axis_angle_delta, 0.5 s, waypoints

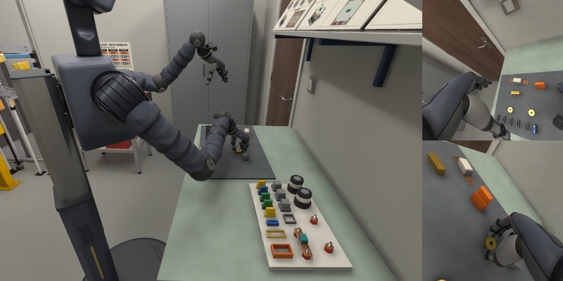R 614 -118 25, 0 0 -100, 98 -18 0, 22, tips 15 28 125, 23 66 125, 6 65 126, -10 40 66, -21 39 59. L 615 70 340, 0 0 -100, -100 0 0, 96, tips 15 12 123, 21 -106 124, 4 -106 125, -13 -107 122, -28 -104 102. Base. Camera -74 -816 572, 53 72 -45, 81 -59 0

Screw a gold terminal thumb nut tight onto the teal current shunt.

right position: 0.0 0.0 0.0; gripper: 0.5; thumb: 0.1 1.2 -0.4; index: 0.0 -0.4 -0.1; middle: 0.0 -0.5 -0.2; ring: 0.0 0.0 -0.3; little: 0.1 0.0 -0.2
left position: 0.0 0.0 0.0
base: 0.0 0.0 0.0
